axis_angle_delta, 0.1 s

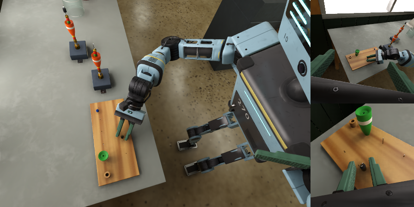R 618 -74 33, 45 67 -60, 83 -56 0, 28. L 423 177 415, 74 -50 -44, -56 -83 -1, 110. Base. Camera 633 117 680, -25 -42 -87, -96 25 15

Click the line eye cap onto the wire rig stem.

right position: 0.0 0.0 0.1; rotation: 0.23 -0.97 -0.07 0.1; gripper: 0.0
left position: 0.0 0.0 0.0
